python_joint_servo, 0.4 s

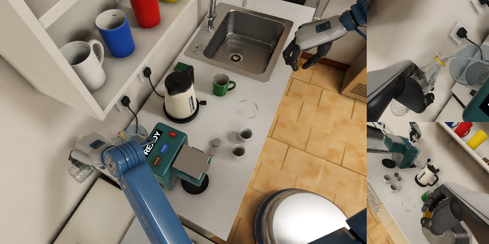R joints 114 22 -110 111 -92 40 -153, 621 129 297, 4 -3 -100, 42 91 -1, 17, tips 21 42 176, 33 76 177, 8 86 177, -15 61 80, -31 60 72. L joints -26 62 47 97 36 -68 12, 514 950 223, -2 37 -93, -85 -49 -18, 0, tips 22 -49 173, 32 -75 178, 6 -66 174, -17 -71 171, -38 -91 155. Torso joints 506. Camera 166 699 979, 47 -10 -88, -30 -95 -5
right.servo_j([1.984, 0.385, -1.917, 1.933, -1.599, 0.693, -2.669])
right.gripper.move(0.017)
right.move_thumb(0.021, 0.042, 0.176)
right.move_index(0.033, 0.076, 0.177)
right.move_middle(0.008, 0.086, 0.177)
right.move_ring(-0.015, 0.061, 0.080)
right.move_little(-0.031, 0.060, 0.072)
left.servo_j([-0.452, 1.084, 0.825, 1.700, 0.635, -1.188, 0.208])
left.gripper.move(0.000)
left.move_thumb(0.022, -0.049, 0.173)
left.move_index(0.032, -0.075, 0.178)
left.move_middle(0.006, -0.066, 0.174)
left.move_ring(-0.017, -0.071, 0.171)
left.move_little(-0.038, -0.091, 0.155)
torso.move(0.506)

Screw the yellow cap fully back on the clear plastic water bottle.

right.servo_j([1.985, 0.386, -1.916, 1.933, -1.597, 0.694, -2.671])
right.gripper.move(0.002)
right.move_thumb(0.020, 0.072, 0.166)
right.move_index(0.031, 0.068, 0.174)
right.move_middle(0.007, 0.064, 0.165)
right.move_ring(-0.015, 0.061, 0.079)
right.move_little(-0.030, 0.059, 0.073)
left.servo_j([-0.403, 1.035, 0.860, 1.617, 0.853, -1.144, 0.183])
left.move_thumb(0.025, -0.075, 0.165)
left.move_index(0.029, -0.057, 0.171)
left.move_little(-0.039, -0.087, 0.154)
